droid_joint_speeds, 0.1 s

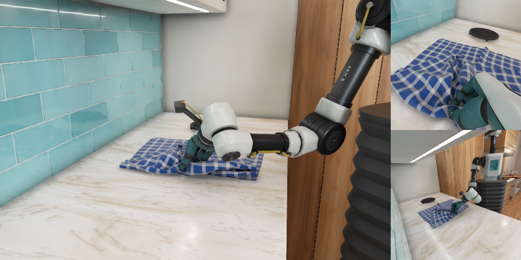R joints 13 11 86 -35 -99 130, 430 -449 24, 40 -30 -87, -61 -79 -1, 0, tips 15 39 123, 17 53 124, 7 45 63, -10 43 56, -22 41 51. Torso joints 459. Camera 825 321 376, -47 -84 -27, -87 49 0

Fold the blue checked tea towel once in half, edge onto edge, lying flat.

[0.00, 0.00, 0.00, 0.00, 0.00, 0.00, 1.00, -0.010, -0.105, 0.030, -0.015, 0.110, 0.030, -0.005, 0.000, 0.031, 0.000, -0.005, 0.026, 0.005, -0.010, 0.031, 0.000]
